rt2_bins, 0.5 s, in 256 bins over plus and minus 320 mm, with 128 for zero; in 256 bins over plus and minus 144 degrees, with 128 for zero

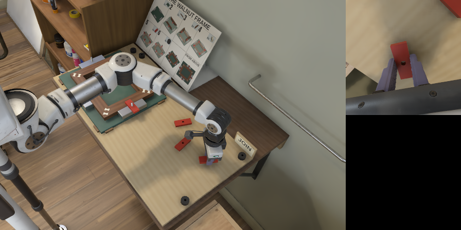R 742 -281 43, 0 0 -100, 48 88 0, 25. Base. Camera 260 -658 1028, 39 49 -78, 82 -58 5

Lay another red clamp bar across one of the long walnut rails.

0 128 128 135 128 128 128 218 128 128 128
